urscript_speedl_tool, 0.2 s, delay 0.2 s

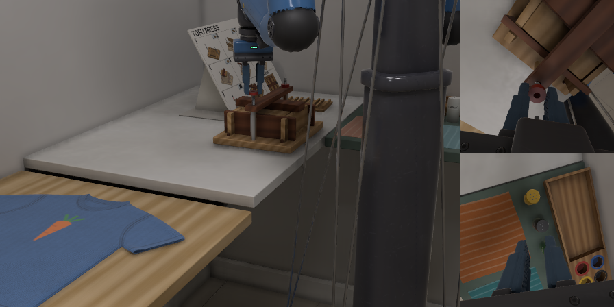R 477 267 1816, -3 96 29, 53 -23 81, 22. L 52 348 1561, 0 100 0, 100 0 7, 23. Base. Camera 506, 0 32 95, 100 1 0

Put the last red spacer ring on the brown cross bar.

speedl(in_tool([0.000, 0.000, 0.000, 0.00, 0.00, 0.00]), a=5) # right
rq_move(194) # right
speedl(in_tool([0.001, -0.002, 0.001, 0.00, 0.00, 0.00]), a=5) # left
rq_move(255) # left
set_base([0.000, 0.000, 0.00])
